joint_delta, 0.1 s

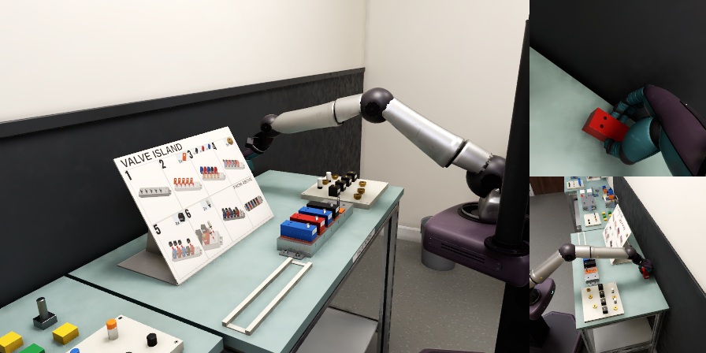R joints -27 59 -6 44 7 40 -2, 742 333 35, 0 0 -100, 91 41 0, 27, tips 15 25 124, 24 67 125, 6 67 125, -10 43 56, -22 42 51. Torso joints 549. Base. Camera -401 1072 472, 77 -56 -29, -60 -80 -3

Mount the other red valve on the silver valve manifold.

R500492500501500506500485t502519495i499491498m499491497r500501500l500500500
